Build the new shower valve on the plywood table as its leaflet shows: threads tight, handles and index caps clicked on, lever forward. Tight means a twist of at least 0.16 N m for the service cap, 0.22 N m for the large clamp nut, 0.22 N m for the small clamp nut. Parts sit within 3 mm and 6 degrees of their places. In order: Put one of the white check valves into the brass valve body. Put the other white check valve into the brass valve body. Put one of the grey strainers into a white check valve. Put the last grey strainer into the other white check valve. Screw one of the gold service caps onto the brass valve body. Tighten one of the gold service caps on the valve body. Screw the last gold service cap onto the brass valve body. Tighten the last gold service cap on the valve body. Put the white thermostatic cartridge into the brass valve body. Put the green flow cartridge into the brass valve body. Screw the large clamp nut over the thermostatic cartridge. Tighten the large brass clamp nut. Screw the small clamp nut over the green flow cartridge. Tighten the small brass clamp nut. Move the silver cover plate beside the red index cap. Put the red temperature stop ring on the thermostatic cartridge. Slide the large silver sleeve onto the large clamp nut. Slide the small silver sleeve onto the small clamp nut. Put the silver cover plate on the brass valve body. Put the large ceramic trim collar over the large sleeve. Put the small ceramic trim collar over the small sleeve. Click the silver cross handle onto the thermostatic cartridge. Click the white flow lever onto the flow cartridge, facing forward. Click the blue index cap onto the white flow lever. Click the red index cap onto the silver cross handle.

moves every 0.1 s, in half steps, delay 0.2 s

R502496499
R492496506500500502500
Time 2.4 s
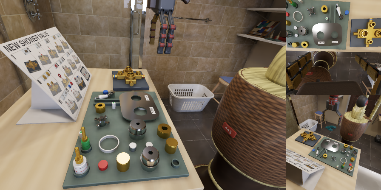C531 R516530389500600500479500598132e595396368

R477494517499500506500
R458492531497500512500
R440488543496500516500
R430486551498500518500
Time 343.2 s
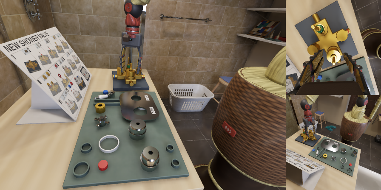C531 R489569432499600499599501484067e559428396

R502496499500438502500
R502496499500438500500
R502496499500438500500
R502496499500440500500
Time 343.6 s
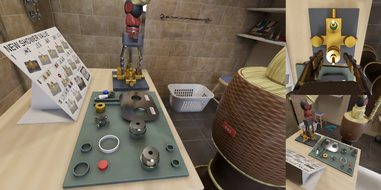C531 R490569432499600498596501530067e559428397

R502496499500440500500
R500496498502438500500
R500496498502438500500
R503496497500438500500
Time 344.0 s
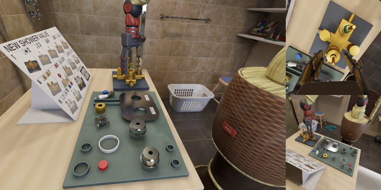C531 R490569432500600498572501569067e558428397

R504496499500438500500
R504496499500440502500
R502496499500440500500
R502496500500438500500
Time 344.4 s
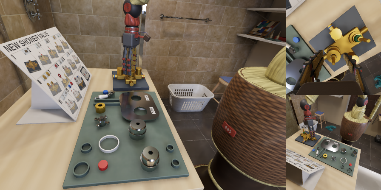C531 R490569432501600499533501594067e558429396

R500496500500452500500
R502498499500478500500
hold
R503496497
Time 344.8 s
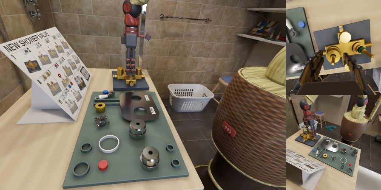C531 R490569432502600499495501600067e558429396

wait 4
R502496499500500500460
R502496499500500500460
R502496499500500500460
hold
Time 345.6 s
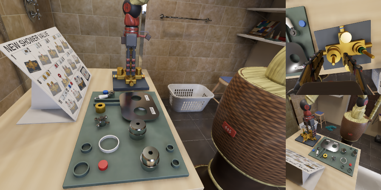C531 R490569432502600499495501600067e558429396

hold
R502496499500500502460
R502496499500500502460
R502496499500500500460
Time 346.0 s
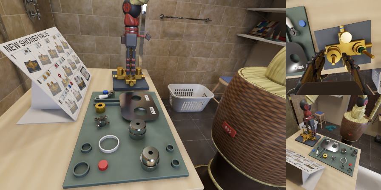C531 R490569432501600499495502600050e558429396

R503496497500500500460
R502496499500500500490
R502496499500500500490
R502496499500500500490
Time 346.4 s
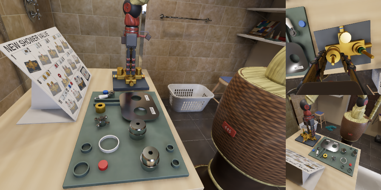C531 R490569432501600499495501600044e558429396

hold
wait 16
R502496499500518500500
R502496499500548500500
R502496499500572500500
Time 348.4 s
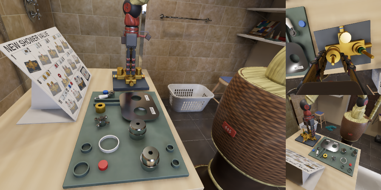C531 R490569432501600499495501600044e558429396

R502496499500580500500
R502496499500580500500
R502496499500578500500
R502496499500578500500
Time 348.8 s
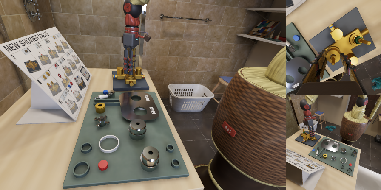C531 R490569432501600498547501588044e558429397

R502496499500580500500
R503496497500580500500
R503496497500580500500
R503496497500580500500
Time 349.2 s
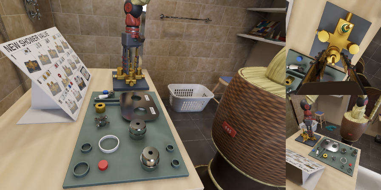C531 R490569432499600498589501546044e559428397

R502496499500580500500
R502496499500580500500
R502496499500580500500
R502496499500578500500
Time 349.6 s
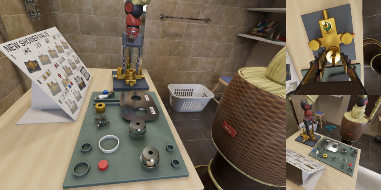C531 R490569432499600499600501496044e559428396

R502496499500578500500
R502496499500580500500
R502496499500580500500
R502496499498580500500
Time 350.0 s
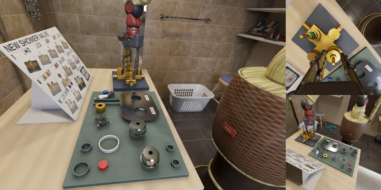C531 R490569432498600500576501435044e559427396

R502496499498580500500
R502496499498580500500
R502496499498562500500
R502496499498530500500
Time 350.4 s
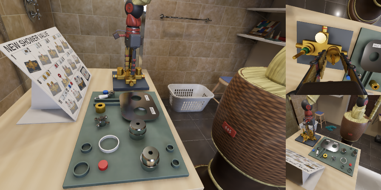C531 R490569432498600501533501405044e559427396

hold
hold
R502496499500500500523
hold
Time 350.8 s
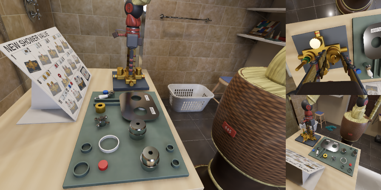C531 R490569432499600501505501400044e559427396

hold
hold
hold
hold
hold
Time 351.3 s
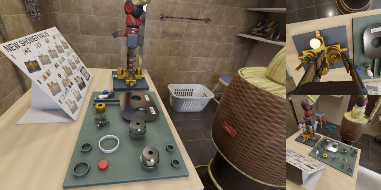C531 R490569432499600501505501400060e559427396

hold
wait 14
R502496499498500500500
R502496499499500498500
hold
